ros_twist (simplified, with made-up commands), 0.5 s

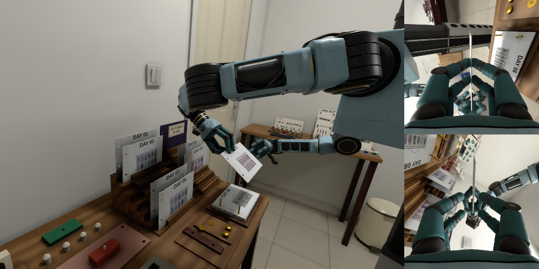R 390 70 176, -29 95 10, -52 -24 82, 24, tips 19 -20 131, 19 20 131, -19 20 131, -19 -20 131. L 366 231 214, -74 -35 -57, 52 24 -82, 0, tips 19 4 130, 19 -7 130, -19 -6 130, -19 5 131. Base. Camera -101 684 454, 78 -56 -28, -56 -83 8

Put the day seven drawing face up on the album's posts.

right_twist: {linear: {x: -0.024, y: 0.066, z: 0.015}, angular: {x: 0.00, y: 0.04, z: 0.02}}
right_gripper: {position: 0.024}
right_thumb: {thumb_x: 0.000, thumb_y: 0.000, thumb_z: 0.000}
right_index: {index_x: 0.000, index_y: 0.000, index_z: 0.000}
right_middle: {middle_x: 0.000, middle_y: 0.000, middle_z: 0.000}
right_ring: {ring_x: 0.000, ring_y: 0.000, ring_z: 0.000}
left_twist: {linear: {x: 0.001, y: 0.001, z: 0.000}, angular: {x: 0.00, y: 0.00, z: 0.00}}
left_gripper: {position: 0.000}
left_thumb: {thumb_x: 0.000, thumb_y: 0.000, thumb_z: 0.000}
left_index: {index_x: 0.000, index_y: 0.000, index_z: 0.000}
left_middle: {middle_x: 0.000, middle_y: 0.000, middle_z: 0.000}
left_ring: {ring_x: 0.000, ring_y: 0.000, ring_z: 0.000}
cmd_vel: {linear: {x: 0.000, y: 0.000}, angular: {z: 0.000}}
